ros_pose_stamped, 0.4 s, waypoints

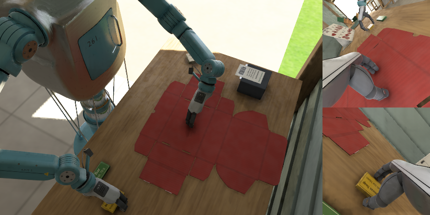R 375 -399 800, 0 0 -100, 100 2 0, 65, tips 15 7 124, 21 87 125, 4 87 125. L 496 38 797, 0 0 -100, 1 100 0, 58, tips 15 -11 125, 21 -83 125, 4 -84 125. Base. Camera 635 -550 1689, -26 52 -81, 90 44 0
right_pose: {position: {x: 0.3755, y: -0.3986, z: 0.8003}, orientation: {x: 0.701, y: 0.713, z: 0.000, w: 0.001}}
right_gripper: {position: 0.0654}
right_thumb: {thumb_x: 0.0151, thumb_y: 0.0065, thumb_z: 0.1244}
right_index: {index_x: 0.0213, index_y: 0.0870, index_z: 0.1254}
right_middle: {middle_x: 0.0040, middle_y: 0.0870, middle_z: 0.1254}
left_pose: {position: {x: 0.4959, y: 0.0377, z: 0.7972}, orientation: {x: -0.005, y: -1.000, z: -0.001, w: 0.001}}
left_gripper: {position: 0.0581}
left_thumb: {thumb_x: 0.0150, thumb_y: -0.0106, thumb_z: 0.1246}
left_index: {index_x: 0.0210, index_y: -0.0834, index_z: 0.1252}
left_middle: {middle_x: 0.0042, middle_y: -0.0841, middle_z: 0.1248}
base: {forward: 0.0000, left: 0.0000, turn_left: 0.000}

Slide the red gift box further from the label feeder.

right_pose: {position: {x: 0.3692, y: -0.3840, z: 0.8421}, orientation: {x: 0.695, y: 0.719, z: -0.001, w: -0.002}}
right_gripper: {position: 0.0659}
right_thumb: {thumb_x: 0.0153, thumb_y: 0.0062, thumb_z: 0.1244}
right_index: {index_x: 0.0213, index_y: 0.0872, index_z: 0.1254}
right_middle: {middle_x: 0.0041, middle_y: 0.0872, middle_z: 0.1254}
left_pose: {position: {x: 0.4943, y: 0.0392, z: 0.7912}, orientation: {x: -0.004, y: -1.000, z: -0.002, w: 0.002}}
left_gripper: {position: 0.0588}
left_thumb: {thumb_x: 0.0155, thumb_y: -0.0103, thumb_z: 0.1247}
left_index: {index_x: 0.0215, index_y: -0.0831, index_z: 0.1259}
left_middle: {middle_x: 0.0041, middle_y: -0.0839, middle_z: 0.1250}
base: {forward: -0.0001, left: 0.0001, turn_left: 0.000}
